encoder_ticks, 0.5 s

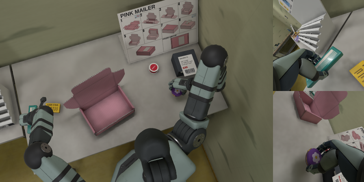R joints 147 37 -68 137 -55 -2 -95, 268 -391 878, 0 1 -100, 92 39 0, 52, tips 13 4 105, 17 68 105, 3 68 105, -11 61 102. L joints 113 9 29 76 51 1 30, 631 246 872, 8 -6 -99, -63 -78 0, 35, tips 13 -14 104, 18 -62 105, 3 -62 105, -11 -62 102. Torso joints 713. Base. Camera 75 55 2143, 24 -22 -95, -66 -75 0
3726,2470,1276,3603,1422,2028,970,52,13,4,105,17,68,105,3,68,105,-11,61,102,3331,2151,2372,2908,2630,2057,2385,35,13,-14,104,18,-62,105,3,-62,105,-11,-62,102,713,0,0,2048

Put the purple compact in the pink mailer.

3703,2355,1443,3624,1478,2109,1112,37,15,22,104,17,54,103,4,64,104,-11,61,102,3407,2225,2380,3061,2584,2131,2308,21,13,-29,101,18,-54,103,3,-57,103,-10,-59,102,712,0,0,2048
